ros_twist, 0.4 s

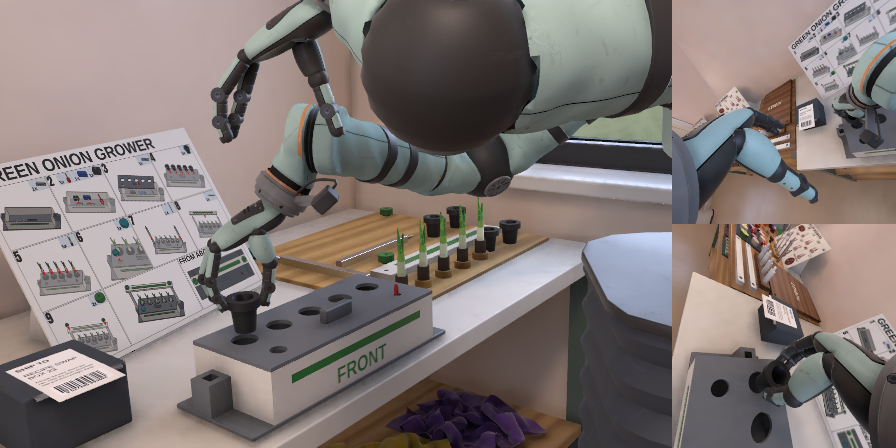R 546 -5 124, 0 -1 -100, 97 26 0, 33, tips 12 15 104, 20 61 105, 5 60 105. L 458 117 334, 0 0 -100, -100 0 0, 81, tips 13 10 103, 18 -89 104, 3 -90 105. Base. Camera 294 807 421, 16 -96 -25, -99 -16 -5

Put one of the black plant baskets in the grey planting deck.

right_twist: {linear: {x: 0.000, y: 0.004, z: -0.009}, angular: {x: 0.00, y: 0.00, z: 0.00}}
right_gripper: {position: 0.018}
right_thumb: {thumb_x: 0.000, thumb_y: 0.000, thumb_z: 0.000}
right_index: {index_x: 0.000, index_y: 0.000, index_z: 0.000}
right_middle: {middle_x: 0.000, middle_y: 0.000, middle_z: 0.000}
left_twist: {linear: {x: 0.000, y: -0.002, z: 0.000}, angular: {x: 0.00, y: 0.00, z: 0.00}}
left_gripper: {position: 0.081}
left_thumb: {thumb_x: 0.000, thumb_y: 0.000, thumb_z: 0.000}
left_index: {index_x: 0.000, index_y: 0.000, index_z: 0.000}
left_middle: {middle_x: 0.000, middle_y: 0.000, middle_z: 0.000}
cmd_vel: {linear: {x: 0.000, y: 0.000}, angular: {z: 0.000}}
